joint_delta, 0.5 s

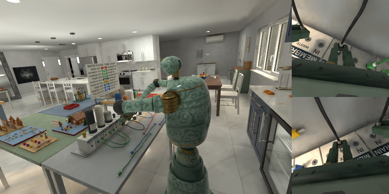R joints 102 26 -123 94 -136 44 -97, 594 -101 68, 50 22 -84, 0 97 26, 13. L joints 96 15 -114 86 -139 54 -99, 592 9 69, 50 -22 -84, 0 97 -26, 13. Torso joints 311. Base. Camera -146 976 654, 42 -86 -27, -91 -42 -8

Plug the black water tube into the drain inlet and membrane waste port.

R501500500500500500500487 L501498501497503500498487
